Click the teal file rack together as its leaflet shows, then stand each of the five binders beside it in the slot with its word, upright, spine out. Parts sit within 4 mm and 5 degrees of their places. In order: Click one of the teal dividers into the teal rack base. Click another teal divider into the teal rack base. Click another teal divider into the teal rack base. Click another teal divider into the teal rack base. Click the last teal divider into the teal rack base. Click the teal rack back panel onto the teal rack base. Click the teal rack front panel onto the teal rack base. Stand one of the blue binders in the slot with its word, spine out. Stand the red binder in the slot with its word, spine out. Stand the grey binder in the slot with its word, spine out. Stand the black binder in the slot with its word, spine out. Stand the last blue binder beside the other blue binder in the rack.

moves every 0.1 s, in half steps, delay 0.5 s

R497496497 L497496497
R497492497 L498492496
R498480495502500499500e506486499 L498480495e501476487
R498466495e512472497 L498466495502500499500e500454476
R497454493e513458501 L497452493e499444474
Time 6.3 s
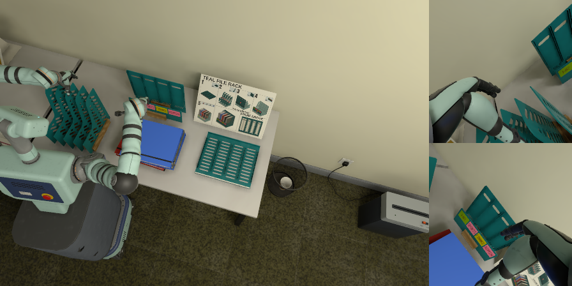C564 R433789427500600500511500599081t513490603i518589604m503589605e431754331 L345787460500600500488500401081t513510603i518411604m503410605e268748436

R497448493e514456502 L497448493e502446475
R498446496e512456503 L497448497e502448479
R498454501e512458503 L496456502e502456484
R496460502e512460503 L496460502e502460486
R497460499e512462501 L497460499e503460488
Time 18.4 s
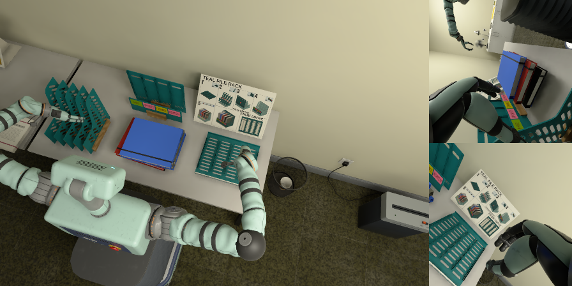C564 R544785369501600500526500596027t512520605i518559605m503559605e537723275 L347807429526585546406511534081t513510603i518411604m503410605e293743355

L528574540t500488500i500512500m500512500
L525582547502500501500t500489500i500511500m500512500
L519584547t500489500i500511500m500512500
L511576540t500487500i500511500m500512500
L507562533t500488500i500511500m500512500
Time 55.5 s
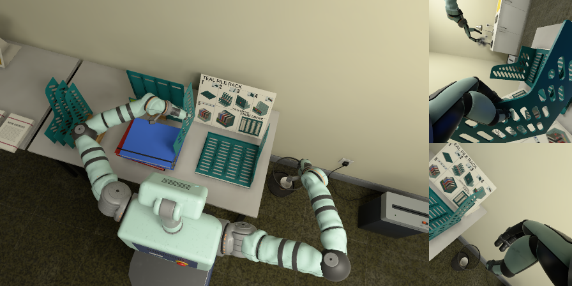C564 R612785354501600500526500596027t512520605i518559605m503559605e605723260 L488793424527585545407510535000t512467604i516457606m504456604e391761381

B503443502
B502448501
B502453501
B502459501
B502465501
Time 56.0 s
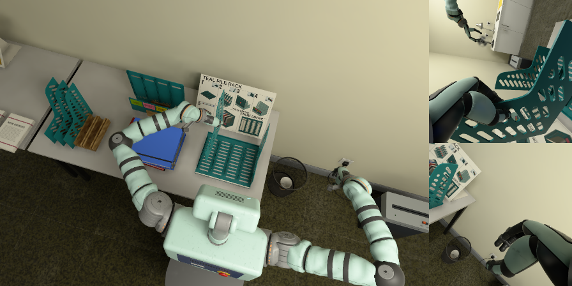C564 R648785347500600500526500597027t512520605i518559605m503559605e641723253 L523793416526585545407510535000t512467604i516457606m504456604e426761372

B502471501
B501478500
B501486500
B500493500
hold
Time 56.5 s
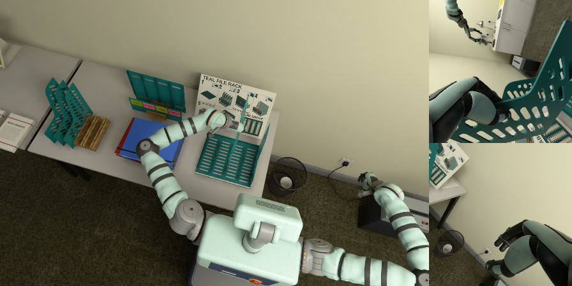C564 R672785342500600500525500597027t512520605i518559605m503559605e665723248 L547793411526585546407510534000t512467604i516457606m504456604e450761366

hold
hold
hold
hold
hold
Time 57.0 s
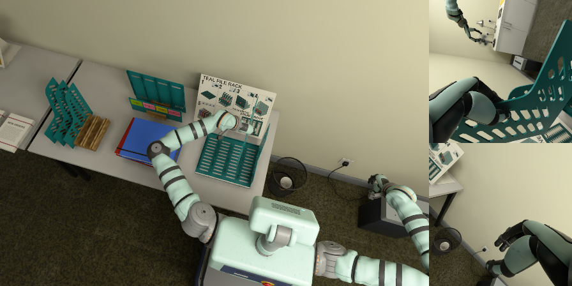C564 R678785341500600500525500597027t512520605i518559605m503559605e672723246 L554793410526585545407510534000t512467604i516457606m504456604e457761364

hold
hold
hold
L498500499
L503510495498498501500
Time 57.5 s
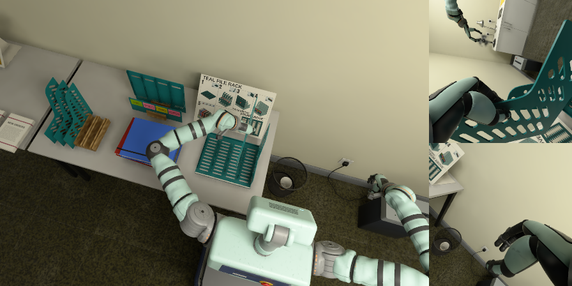C564 R678785341500600500525500597027t512520605i518559605m503559605e672723246 L553793410526585545407510534000t512467604i516457606m504456604e457761365

L508526492497498503500
L513550486493496506500
L515572486492494508500
L514586490487494507500
L510592497486494508500
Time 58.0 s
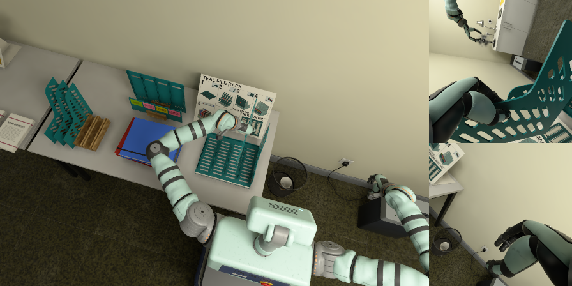C564 R678785341501600500525500597027t512520605i518559605m503559605e672723246 L553794409526586545406510534000t512467604i516457606m504456604e457762365

L506588498487496506500
L506576498490498503500
L504558499494500502500
L501538498
L499522496498500501500
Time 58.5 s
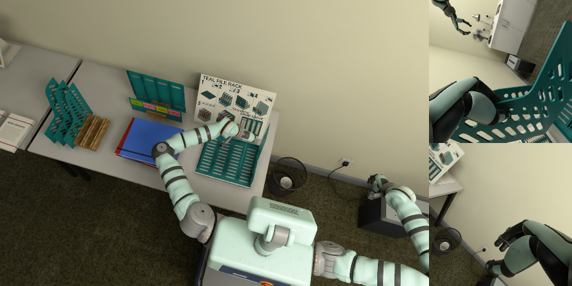C564 R678785341501600500525500597027t512520605i518559605m503559605e672723246 L557815407517591537404507528000t512467604i516457606m504456604e463770367

L497510497
L499502498
L499498498
hold
hold
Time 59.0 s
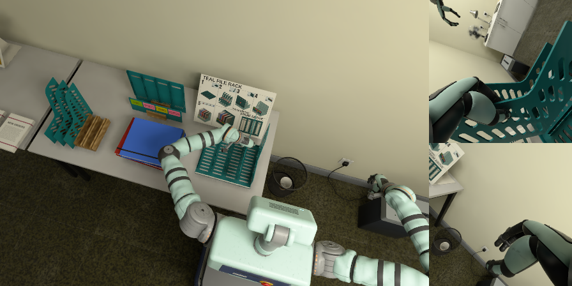C564 R678785341501600500525500597027t512520605i518559605m503559605e672723246 L558831407516594532404507528000t512467604i516457606m504456604e467778367

L498500499
L498504499501500502500
L500506500
L500506500
L499508498
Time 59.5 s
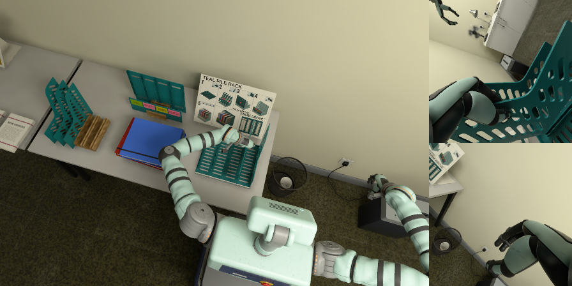C564 R678785341501600500525500597027t512520605i518559605m503559605e672723246 L558831407516594531404507527000t512467604i516457606m504456604e467779367

L498508499
L496506499
L498504499
hold
hold
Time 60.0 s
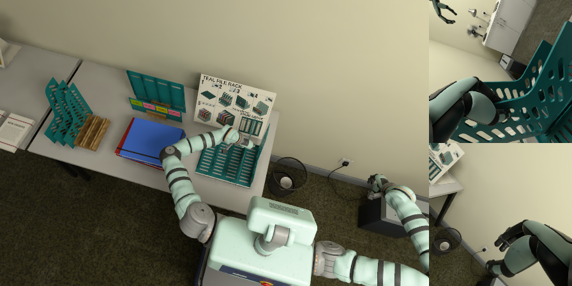C564 R678785341500600500525500597027t512520605i518559605m503559605e672723246 L559834407515594532404506528000t512467604i516457606m504456604e468780367

hold
L500498500
L501500502504500499500
L502500506508500498500
L500502508512500497500
L499504504512500497500
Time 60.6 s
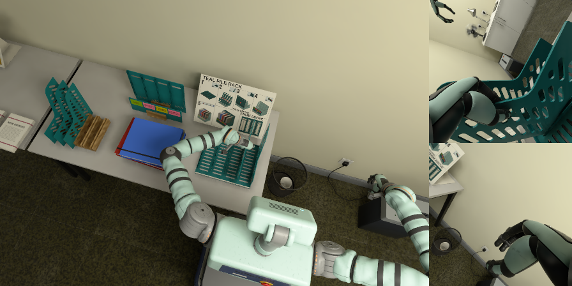C564 R678785341501600500525500597027t512520605i518559605m503559605e672723246 L558836407515594532404506527000t512467604i516457606m504456604e468781367

L498504501510500497500
L498506494510498497500
L497508490510500497500
L497510490506500498500
L498510492504500499500
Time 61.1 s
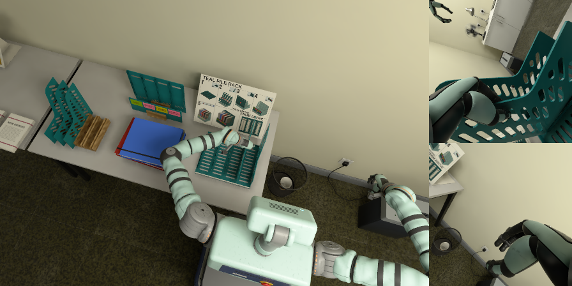C564 R678785341500600500525500597027t512520605i518559605m503559605e672723246 L559837409516591538404505528000t512467604i516457606m504456604e468782367

L499508496
L498506499
hold
hold
hold
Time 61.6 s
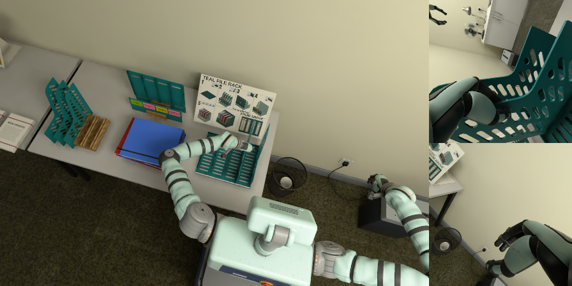C564 R678785341501600500525500597027t512520605i518559605m503559605e672723246 L559840408518588544404505528000t512467604i516457606m504456604e466784365

L498498501500500500500
hold
L499498498
hold
L499496498
hold
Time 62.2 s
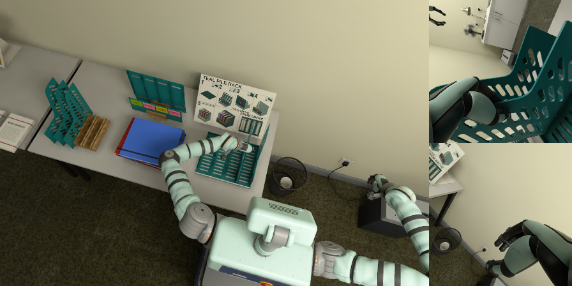C564 R678785341501600500525500597027t512520605i518559605m503559605e672723246 L559840408518588545404505528000t512467604i516457606m504456603e466785365

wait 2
Lt502482492i500513494
Lt501491497i500506498m500502499
Lt499500500i499500500m500499500
L497498497t499501500i496499500
Lt500501500i498498500m500498500
Lt500501500i499498500m500498500
Lt500503500i499494501m500496500
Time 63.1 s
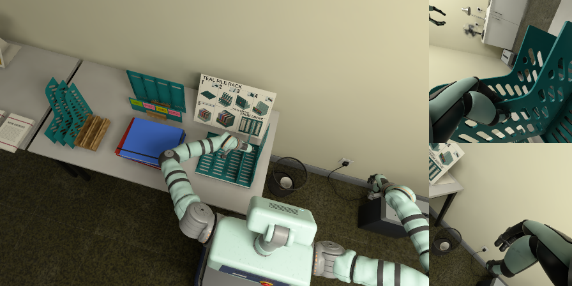C564 R678785341501600500525500597027t512520605i518559605m503559605e672723246 L559840409518588545404505528000t513467605i520458606m504456603e466784365

Lt500509499i500489499m500490501
Lt501513499i501481497m500485501
Lt501510500i502482499m499489502
Lt500505500i502491500m499495501
hold
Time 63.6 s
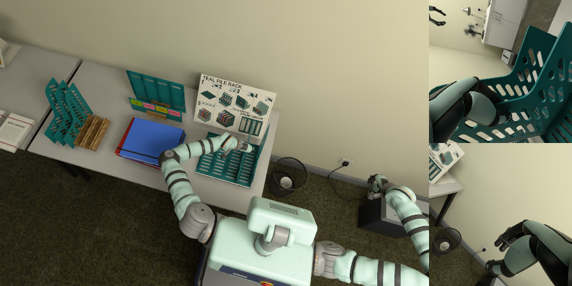C564 R678785341500600500525500597027t512520605i518559605m503559605e672723246 L559840408518588545404505528003t512470605i516456606m504454603e466785365

hold
L497494495i500501500
L494486487t500499500
L492466477t500497500i500501500m500501500
L487440466t501491498i500505499m500503499
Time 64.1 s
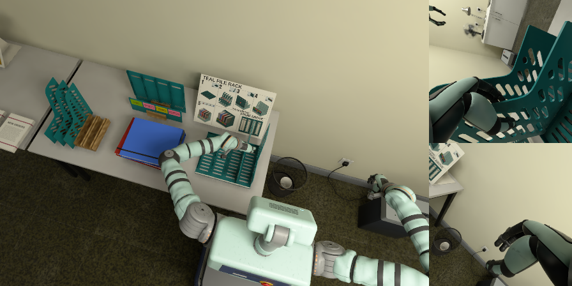C564 R678785341500600500525500597027t512520605i518559605m503559605e672723246 L559840408518588545404505528030t513482604i518438605m503440605e466785365

L480426458t500498500i500502500m500501500
L476422450t501492498i500505499m500503499
L458430459t500504501i500499501m500499501
L429444475498502499500
L406460490499502498500e428450449
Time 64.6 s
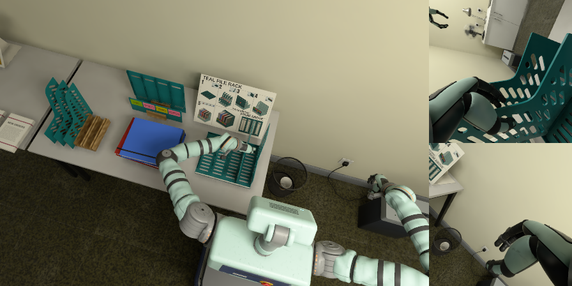C564 R678785341500600500525500597027t512520605i518559605m503559605e672723246 L557833404518587545404505528026t513479604i518441605m503441605e462781364

L392472500501502498500e428450438
L389480504499502496500
L392484506499502496500
L392484508501502498500
L394484507501502498500
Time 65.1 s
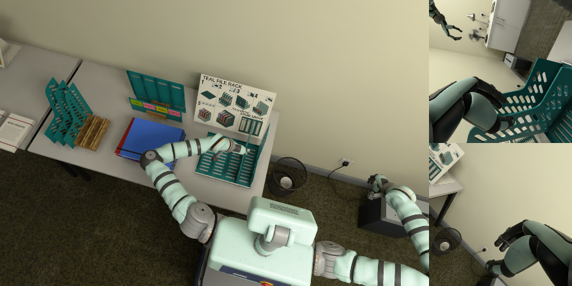C564 R678785341500600500525500597027t512520605i518559605m503559605e672723246 L542817396519587545404506529026t513479604i518441606m503441606e446768356

L394484507499502498500
L394480507499502498500
L394478507501502498500
L394480505501502498500
L409482501
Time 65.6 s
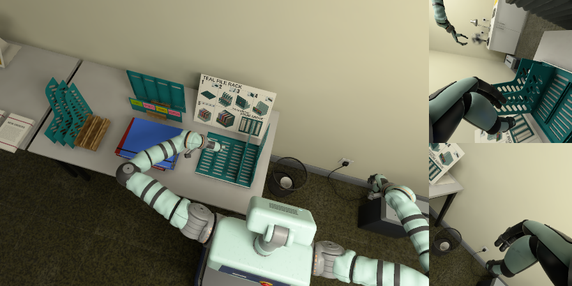C564 R678785341500600500525500597027t512520605i518559605m503559605e672723246 L515813397522586546405508530027t513480604i518441606m503441606e433759341

L434486501
L461492500502500499500
hold
hold
hold
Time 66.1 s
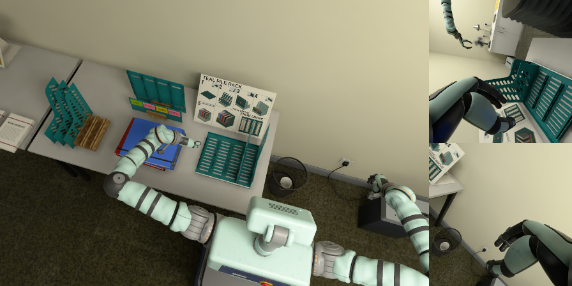C564 R678785341501600500525500597027t512520605i518559605m503559605e672723246 L485807399525586545406510532027t513480604i518441606m503441606e427746326

B500502500
B500507500
B499513500
B499520499
L489500499 B499527499
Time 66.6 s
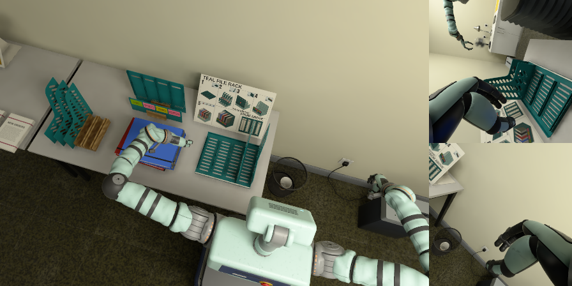C564 R678785341501600500525500597027t512520605i518559605m503559605e672724247 L480807399525585546406510532027t513480604i518441606m503441606e427744325

B498534499
B498540499
B498545499
B498550499
B497555499
